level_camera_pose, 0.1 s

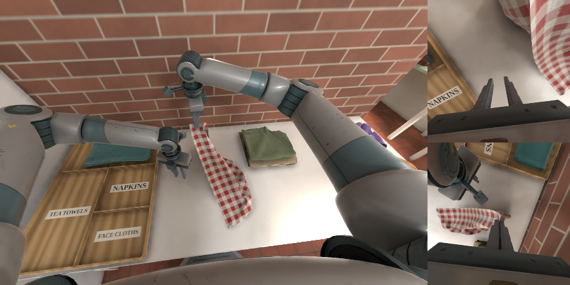R -74 473 485, -2 100 8, -22 -8 97, 3. L -156 662 342, 0 100 0, 97 0 -23, 31. Base. Head -7 51. Camera 1574, 0 78 63, 100 0 0
R482618371498600508478492597003 L461665335500600500597500477031 B500500500 E500500

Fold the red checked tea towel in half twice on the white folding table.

R481617370499600508481492598002
